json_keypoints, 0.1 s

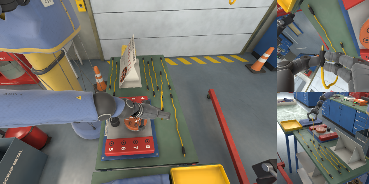R 837 -411 228, 58 45 -68, -81 41 -42, 8, tips 0 -17 159, 15 13 161, -15 13 160. Base. Camera 793 -788 808, -13 65 -75, 98 18 -1
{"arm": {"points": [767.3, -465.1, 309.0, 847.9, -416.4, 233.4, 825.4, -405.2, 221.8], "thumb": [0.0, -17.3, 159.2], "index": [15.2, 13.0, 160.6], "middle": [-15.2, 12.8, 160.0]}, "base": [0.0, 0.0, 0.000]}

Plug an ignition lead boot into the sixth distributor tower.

{"arm": {"points": [704.9, -461.1, 299.9, 795.3, -405.1, 243.4, 781.2, -392.4, 237.0], "thumb": [0.0, 1.7, 146.7], "index": [15.2, -2.6, 151.7], "middle": [-15.2, -0.9, 151.8]}}
